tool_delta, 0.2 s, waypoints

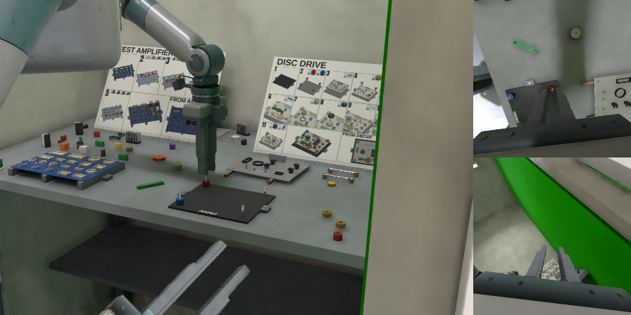R -9 343 620, 64 -46 61, 69 69 -21, 30. L -68 457 1298, 0 100 -1, 47 0 88, 23. Base. Camera 512, 0 31 95, 100 -1 0

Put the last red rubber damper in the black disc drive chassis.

R500500500 L478494476500500500506 B500500500
